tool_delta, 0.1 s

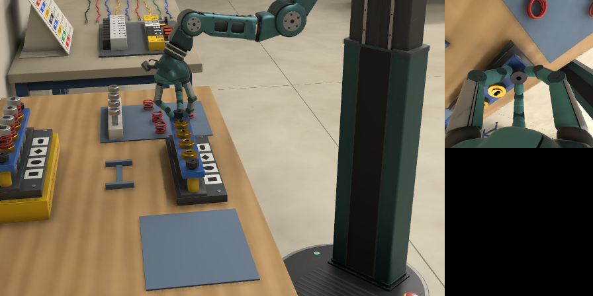R -127 681 1823, 10 99 5, 89 -12 43, 26, tips 0 -22 152, 17 10 152, -19 11 152. Base. Camera 1627, -1 40 92, 100 1 0

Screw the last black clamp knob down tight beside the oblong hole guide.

R499500499500503476501t500499500i501500500m499500500 B500500500
